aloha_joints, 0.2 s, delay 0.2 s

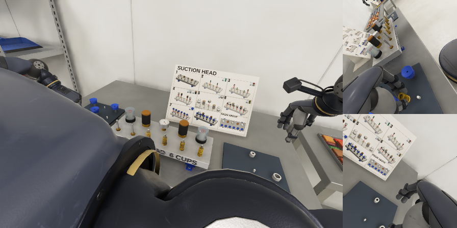R joints 124 89 -115 112 78 -65 26, 490 -442 207, 0 0 -100, 100 -2 0, 52, tips 15 13 124, 24 80 126, 6 80 126, -10 40 66, -21 39 60. L joints 87 81 -102 100 124 -62 -76, 433 363 67, 0 0 -100, -16 99 0, 8, tips 15 -34 124, 24 -56 126, 7 -58 125, -10 -40 60, -21 -39 54. Torso joints 706. Base. Camera 20 -189 489, 81 21 -55, 30 -95 8
[1.516, 1.413, -1.774, 1.739, 2.164, -1.074, -1.328, 0.08, 0.015, -0.034, 0.124, 0.024, -0.056, 0.126, 0.007, -0.058, 0.125, -0.010, -0.040, 0.060, -0.021, -0.039, 0.054, 2.167, 1.554, -2.004, 1.947, 1.367, -1.130, 0.461, 0.54, 0.015, 0.013, 0.124, 0.024, 0.080, 0.126, 0.006, 0.080, 0.126, -0.010, 0.040, 0.066, -0.021, 0.039, 0.060, 0.706, 0.000, 0.000, 0.000]

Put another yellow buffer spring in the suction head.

[1.532, 1.415, -1.756, 1.745, 2.161, -1.106, -1.299, 0.00, 0.016, -0.044, 0.121, 0.023, -0.050, 0.124, 0.006, -0.053, 0.123, -0.011, -0.042, 0.056, -0.021, -0.041, 0.051, 2.168, 1.555, -2.004, 1.947, 1.366, -1.130, 0.461, 0.54, 0.015, 0.013, 0.124, 0.024, 0.079, 0.126, 0.006, 0.079, 0.126, -0.010, 0.040, 0.066, -0.022, 0.039, 0.059, 0.706, 0.000, 0.000, 0.000]
